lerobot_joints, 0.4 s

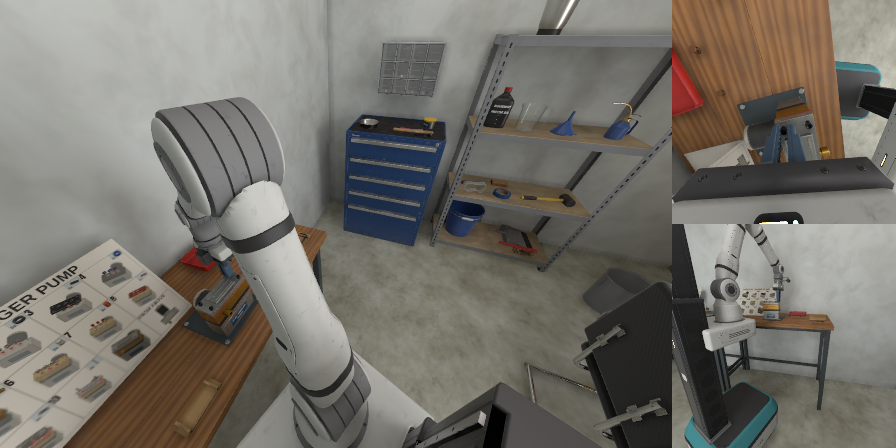R joints 5 15 117 0 49 75, 495 -35 958, -2 1 -100, -99 -17 2, 8. Torso joints 455. Base. Head -51 40. Camera -23 84 1496, 48 -59 -64, -77 -63 0
{"j1.pos": 4.8, "j2.pos": 15.2, "j3.pos": 117.0, "j4.pos": 0.5, "j5.pos": 49.1, "j6.pos": 75.2, "grip.pos": 8, "t1.pos": 454.9, "forward.pos": 0.0, "left.pos": 0.0, "turn_left.pos": 0.0, "pan.pos": -50.8, "tilt.pos": 40.1}

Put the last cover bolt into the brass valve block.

{"j1.pos": 4.7, "j2.pos": 15.2, "j3.pos": 117.0, "j4.pos": 0.5, "j5.pos": 49.1, "j6.pos": 75.2, "grip.pos": 19, "t1.pos": 454.9, "forward.pos": -0.1, "left.pos": 0.1, "turn_left.pos": 0.0, "pan.pos": -50.8, "tilt.pos": 40.1}
